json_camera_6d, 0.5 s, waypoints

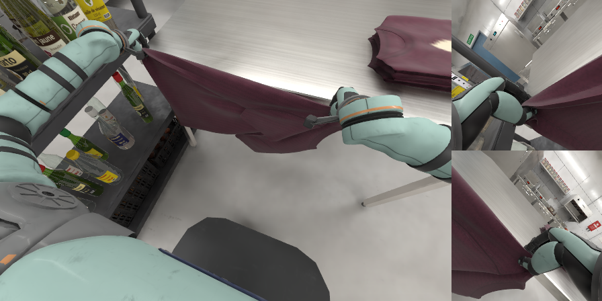R 272 -97 471, 16 22 96, 34 -93 16, 0, tips 13 37 102, 17 49 105, 5 48 105. L -276 -336 632, 10 12 99, -4 99 -12, 0, tips 16 -34 103, 19 -47 105, 8 -45 105. Base. Head 22 52. Camera 455, -8 -45 -89
{"right": {"position": [0.272, -0.097, 0.471], "rotation": [-0.927, -0.301, 0.225, 0.340, -0.927, 0.160], "gripper": 0.000, "thumb": [0.013, 0.037, 0.102], "index": [0.017, 0.049, 0.105], "middle": [0.005, 0.048, 0.105]}, "left": {"position": [-0.276, -0.336, 0.632], "rotation": [0.994, 0.024, -0.103, -0.036, 0.992, -0.119], "gripper": 0.000, "thumb": [0.016, -0.034, 0.103], "index": [0.019, -0.047, 0.105], "middle": [0.008, -0.045, 0.105]}, "base": [0.000, 0.000, 0.000], "head": [0.384, 0.909]}

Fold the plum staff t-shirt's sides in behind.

{"right": {"position": [0.272, -0.097, 0.470], "rotation": [-0.926, -0.301, 0.226, 0.340, -0.927, 0.160], "gripper": 0.000, "thumb": [0.017, 0.063, 0.086], "index": [0.017, 0.027, 0.094], "middle": [0.004, 0.037, 0.099]}, "left": {"position": [-0.276, -0.335, 0.631], "rotation": [0.994, 0.023, -0.103, -0.035, 0.992, -0.118], "gripper": 0.000, "thumb": [0.018, -0.063, 0.086], "index": [0.016, -0.026, 0.093], "middle": [0.004, -0.035, 0.099]}, "base": [0.024, 0.000, 0.000], "head": [0.384, 0.909]}
